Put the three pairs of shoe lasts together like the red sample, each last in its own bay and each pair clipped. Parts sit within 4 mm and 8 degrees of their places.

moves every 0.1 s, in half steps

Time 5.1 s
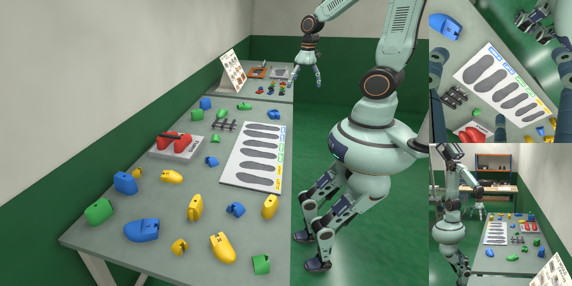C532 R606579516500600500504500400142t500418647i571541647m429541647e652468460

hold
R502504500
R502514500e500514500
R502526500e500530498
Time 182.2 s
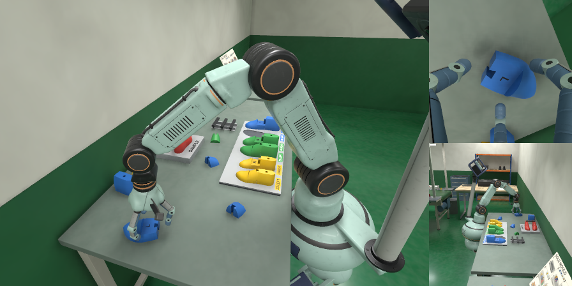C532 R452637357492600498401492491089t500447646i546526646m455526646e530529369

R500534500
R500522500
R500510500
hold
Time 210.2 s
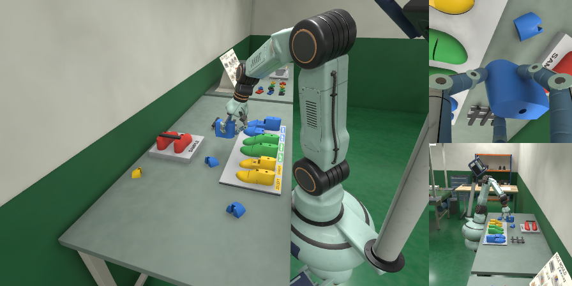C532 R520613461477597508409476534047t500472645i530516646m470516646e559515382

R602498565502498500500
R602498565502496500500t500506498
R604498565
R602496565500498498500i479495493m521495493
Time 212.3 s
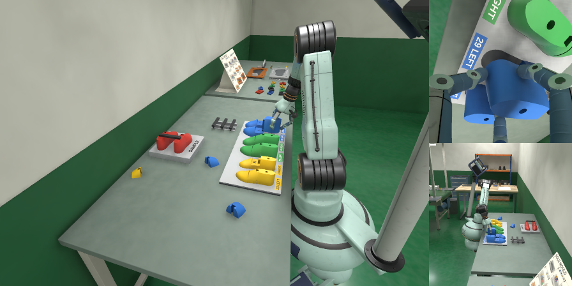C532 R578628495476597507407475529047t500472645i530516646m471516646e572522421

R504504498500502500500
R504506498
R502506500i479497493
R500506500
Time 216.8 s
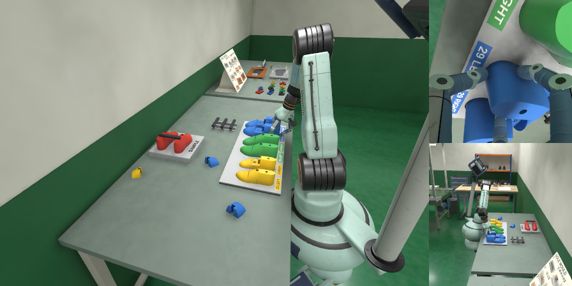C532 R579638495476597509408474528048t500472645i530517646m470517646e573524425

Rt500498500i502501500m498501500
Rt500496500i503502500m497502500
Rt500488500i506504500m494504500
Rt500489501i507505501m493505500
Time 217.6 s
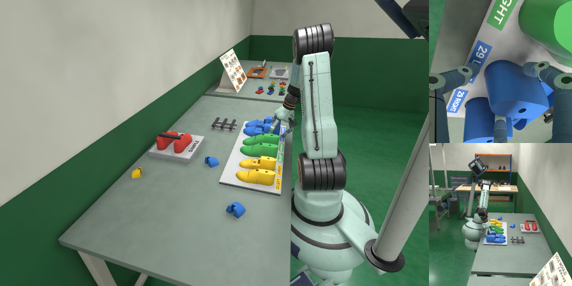C532 R579637495476597510408474528068t500459646i537521646m463521646e573524424

R498458500
R496436500
R490430505500500498500t500502500i497499500m503499500
R479444512498500496500t500505499i493496499m507496499
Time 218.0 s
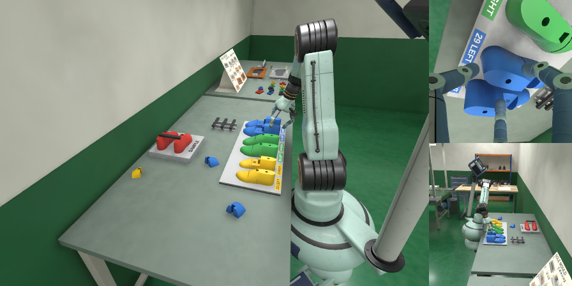C532 R577624496477597510407475528065t500460646i535520647m465521646e571521418

R458464524497500494500t500504500i496498500m504498500
R431484540495500492500i497498500m503498500
R408496550495500490500t500506499i493496498m507496498
R399500557495500488500t500504500i497498500m504498500
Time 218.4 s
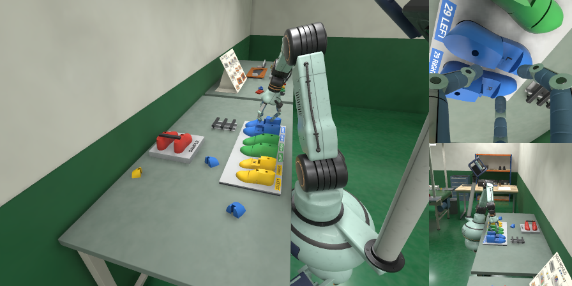C532 R561620505484599506406483529051t500466646i529516645m471517645e565523421

R395504559495498488500t500504501i497498501m503498501
R395510559495500488500t500503501i498499501m502499501
R397516557497500488500t500504501m503498501
R398520555497500488500t500504499i495498499m504497499
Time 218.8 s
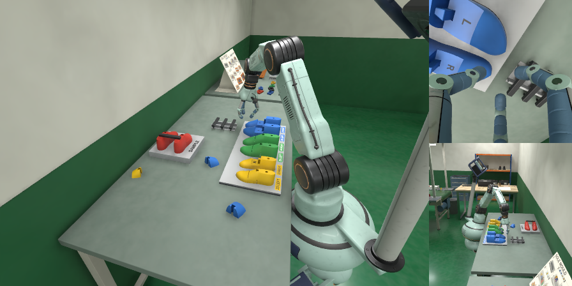C532 R538623518494600502405494529044t500470647i526515646m474515647e555533433

R408526548497500490500t500502500i498499500m501499500
R429538538497500492500
R452542526
R475538514500500498500
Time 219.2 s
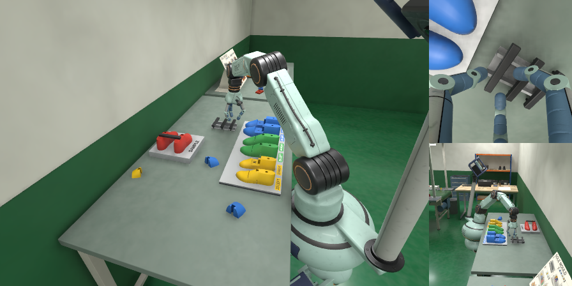C532 R525631526500600500404500529041t500471647i525514646m475514646e547546444

R489528507
hold
R500502500
hold
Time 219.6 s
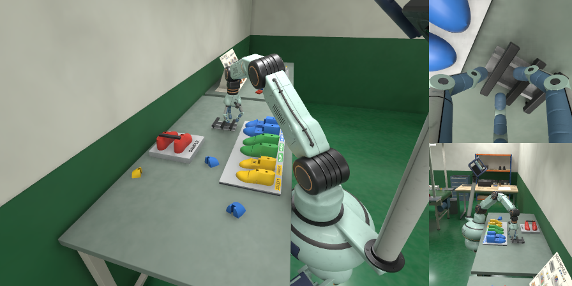C532 R524633526500600500404500529041t500471647i525514646m475514646e546548446

hold
R500512502
R500522502
R502528500
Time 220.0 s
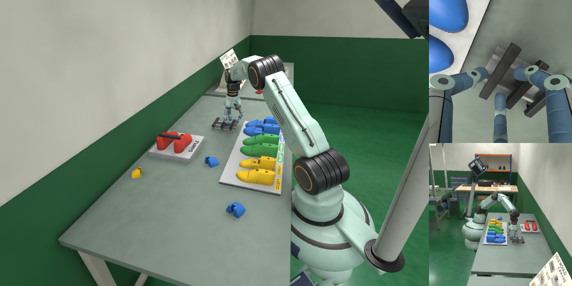C532 R524636526500600500404500529041t500471647i525514646m475514646e546549446

R502524500
R500514502
hold
hold
Rt500506500i495497500m505498500
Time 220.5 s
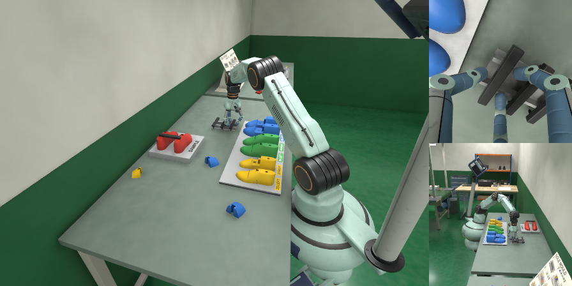C532 R524639526500600500404500529041t500471647i525514646m475514646e546550447

Rt500512500i490494500m510495500
Rt500512500i490494500m510494500
Rt500505500i491495500m509494500
Ri500500499m504497500
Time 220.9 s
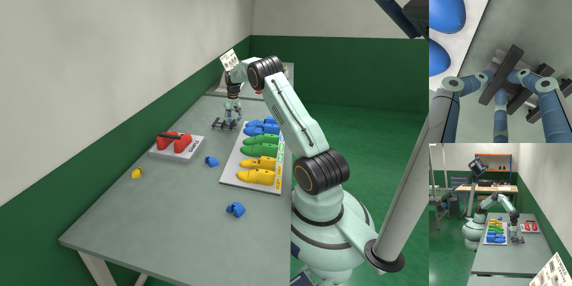C532 R524639526500600500404500529022t500480648i516510647m484510647e546550447

Rt500503499i499499499
Rt500508497i495496497m504497497
Rt500512495i489492495m509494494
Rt500514494i486490493m513491492
Rt500513494i488491493
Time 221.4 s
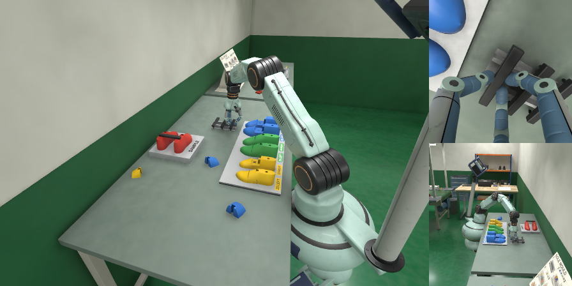C532 R524639526500600500404500529014t500482647i510509645m490509644e546550447

Ri493492495m506492496
Ri497492497m502492498
Ri498491497m501492498
R500498500i494492495m505493496
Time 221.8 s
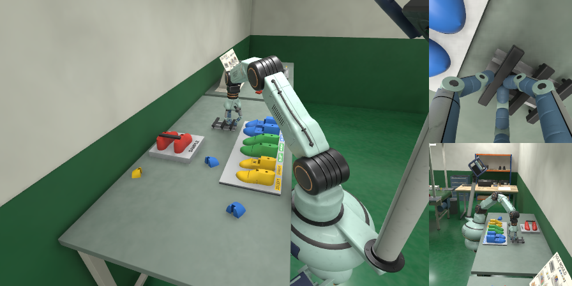C532 R524639526500600500404500529011t500482647i507508644m492509644e546550447

R500484500
R502468498
R505446492
R512430479
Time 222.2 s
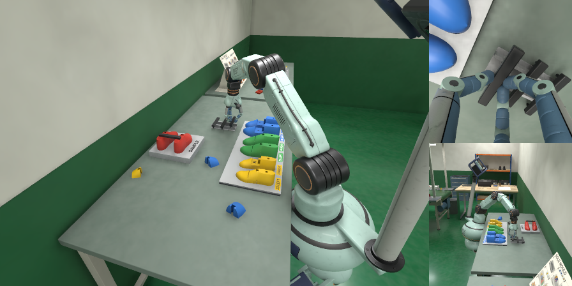C532 R525632526500600500404500529011t500482647i507509643m493509643e546547445

R526434456
R542446432
R557462413
R564476402
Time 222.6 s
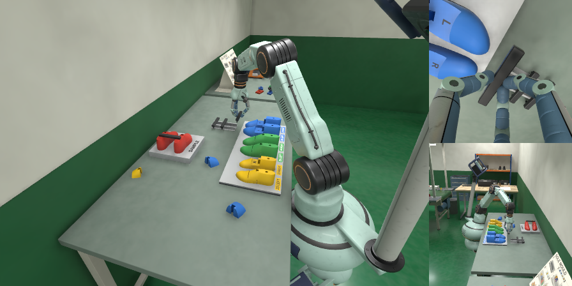C532 R533620512500600500404500529011t500482647i507509643m493509643e551533431

R567482396
R567484398
R565486398
R565490398
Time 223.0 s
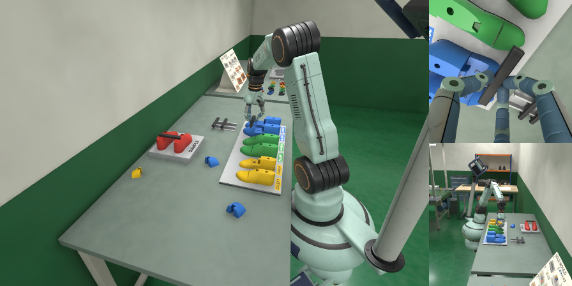C532 R548616490499600501404499529011t500482647i507509643m493509643e557520410

R567492398
R564494402
R551504421
R537516443
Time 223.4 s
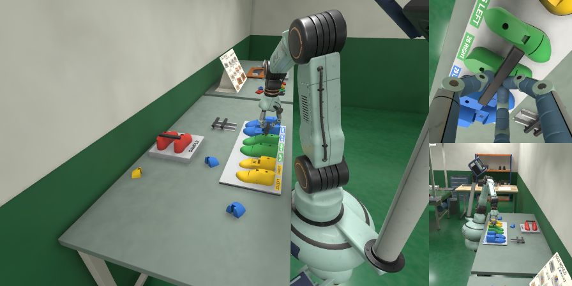C532 R561616469499600501404499529011t500482647i507509643m493509643e561515391

R521526466
R509528485
R504518496
hold
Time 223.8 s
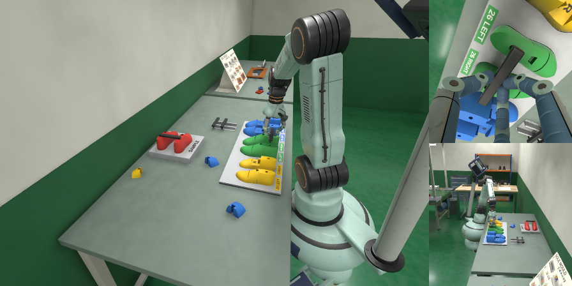C532 R564621464500600500404500529011t500482647i507509643m493509643e561515389

R500500498
hold
hold
R500502500
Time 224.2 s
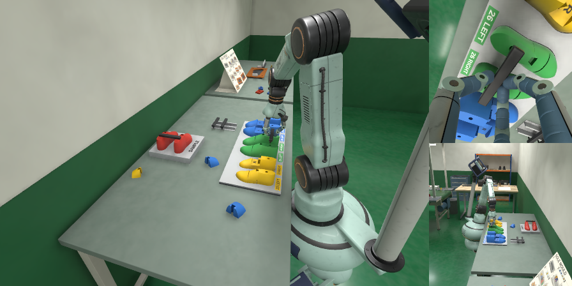C532 R564621464500600500404500529011t500482647i507509643m493509643e561515389

R500504500
R500506500
R500508500
R500510500
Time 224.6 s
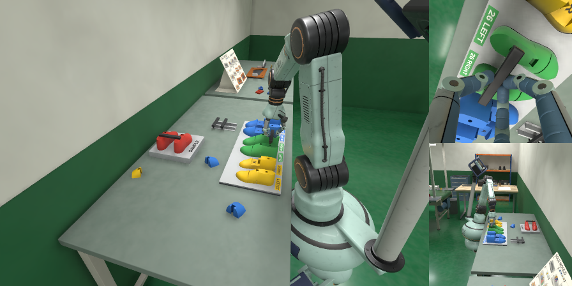C532 R564622464500600500404500529011t500482647i507509643m493509643e561515390

R500510500
R500510500
R500510500
R500510500
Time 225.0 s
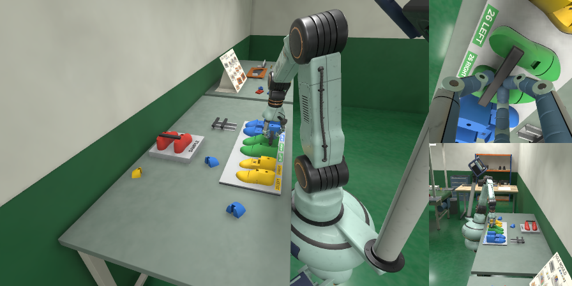C532 R564625464500600500404500529011t500482647i507509643m493509643e561515391

R500510500
R500510500
R500508500
hold
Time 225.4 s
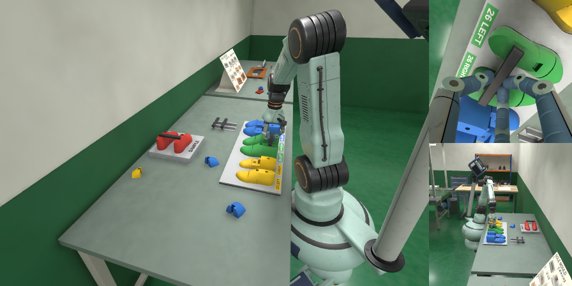C532 R564626464500600500404500529011t500482647i507509643m493509643e561515393

R500502500
hold
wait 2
Rt500506497i497496498m502496498
Rt500501500i499500500m501500500
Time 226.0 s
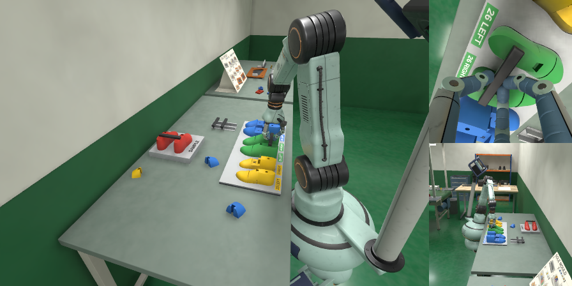C532 R564627464500600500404500529011t500482647i507509643m493509643e561515393

Rt500498500i502501500m498501500
Rt500496500i504502500m496502500
Rt500493499i510503501m491503501
Ri512503502m489503502
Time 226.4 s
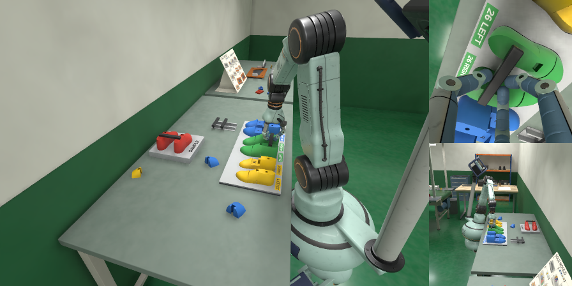C532 R564627464500600500404500529019t500477647i510511644m489511643e561515393

Rt500497500i510502503m491502503
Ri506501502m494501502
R500494500t500501500i503500501
R498480500498502500500m498500501
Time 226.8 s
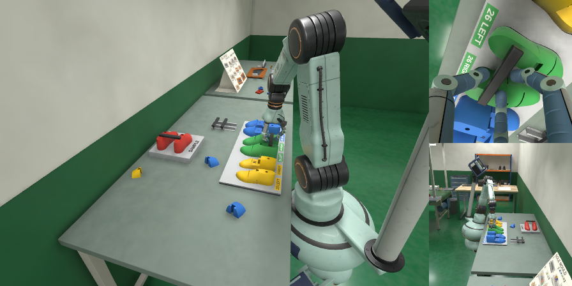C532 R564626464500600500404500529033t500474647i520513646m480513646e561515393

R494466499498504500500
R486456495500508500500i501500500
R465464489500520502500t500499500i502501500m498500500
R438480483500536502500
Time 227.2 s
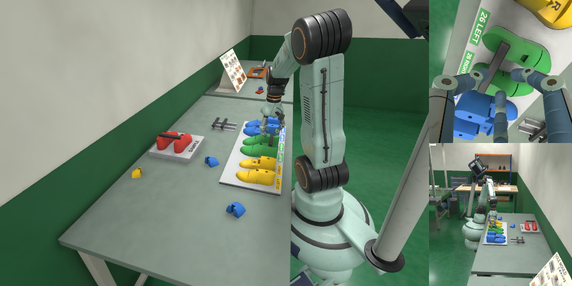C532 R560618463500600499407500537034t500475647i521513646m479513647e561515387

R416494479500548504500t500497500i503501500m497501500
R399502475499558506500t500498500
R391506473499564508500t500497500i503501500m497502500
R387506472499564508500
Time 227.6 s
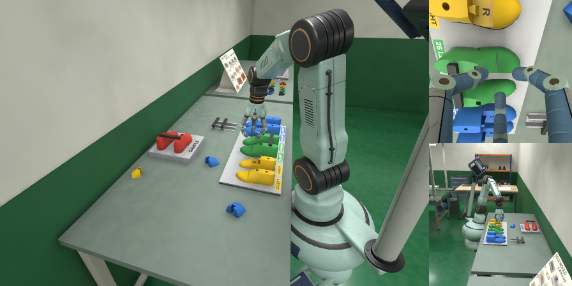C532 R539618458497600500430498572040t500472647i524514646m476514647e559515383

R387506470497564508500t500497500i503502500m497502500
R387506472497566508500m498501500
R387506472495566508500t500497500i503502500m498502500
R385506470495566508500
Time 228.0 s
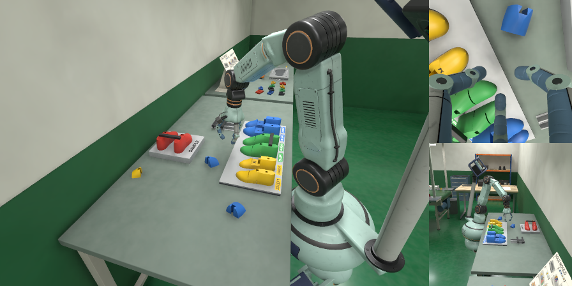C532 R514619452493600501473497596046t500469647i527515646m473515647e556516384

R389506470495564508500t500497500i502502500m497502500
R387506470493564511500i502501500m498501500
R387506470493564511500t500497500i502501500m497501500
R387508472493564509500i502501500
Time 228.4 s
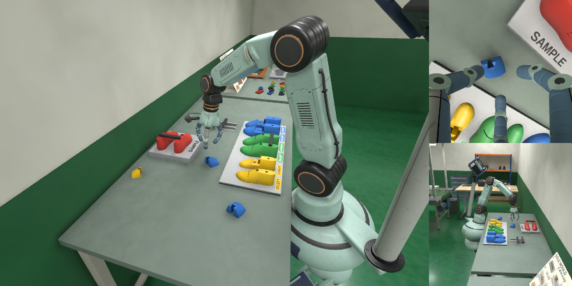C532 R489620445488599501521501598052t500466647i529517646m471517647e549518388

R387508472491564509500t500497500i503501500m498501500
R387508472491564511500i502501500m498501500
R385510470491564511500t500499500
R385512470491564509500
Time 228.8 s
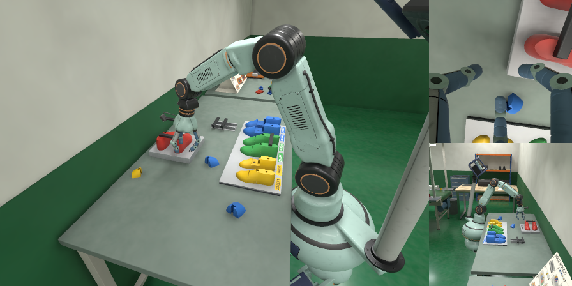C532 R465622439483599502564509576057t500463647i532518646m468518647e539523391

R383516470489564509500
R387520472487562509500
R387522474487564509500
R387522474489564511500
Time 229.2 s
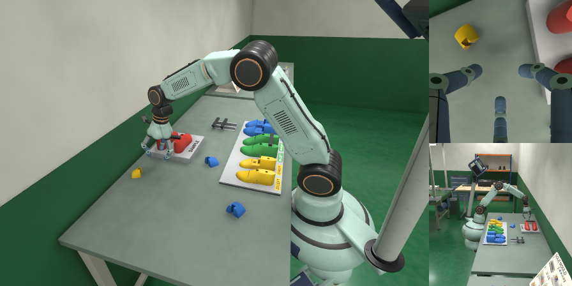C532 R440625433480598502591518537058t500463647i532518646m468518647e525532394

R393524473489560511500
R403524474487554509500
R422522481489542507500
R449522488492528505500
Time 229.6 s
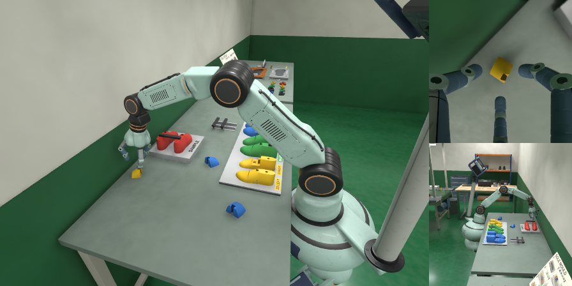C532 R419630428476597503597524497058t500463647i532518646m468518647e512544396

R475518494496514504500
R492508499
R496502500500502502500
hold
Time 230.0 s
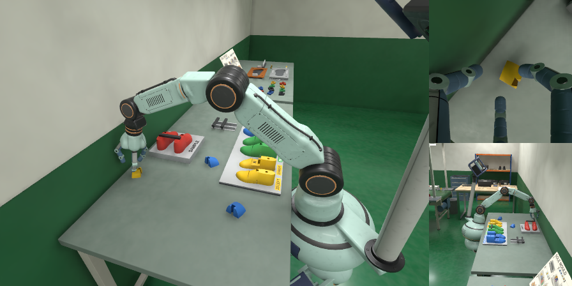C532 R416632427474597503596526490057t500464647i532518646m468518647e510546396

Rt500499500
R498506500
R498514500t500498500
R498530498
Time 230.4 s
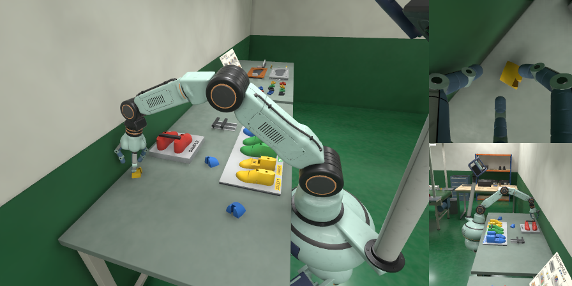C532 R416633427473596504596527490057t500464647i532518646m468518647e510547396

R500544498500502498500
R500548500
R500536500
R498520500
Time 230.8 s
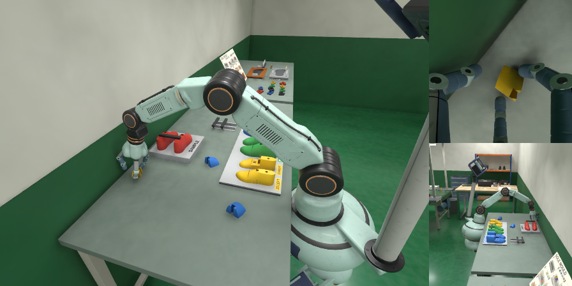C532 R416642427474596504596527489058t500463647i532518646m468518647e508549396

hold
hold
Rt500512500i490494500m511494500
hold
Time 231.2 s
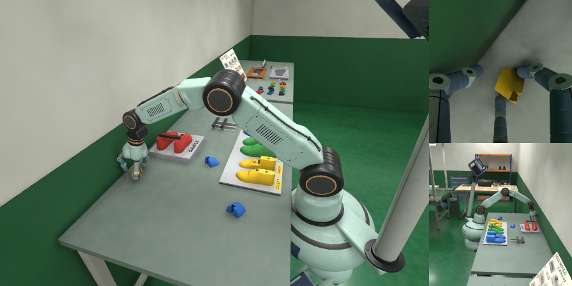C532 R416642427474596504596527489048t500468647i528516647m472516647e508549396

R500502500t500513500i490494500m511494500
Rt500510500i498500500m502500500
Rt500502499i494498498m506498498
Rt500503497i488496495m511495495
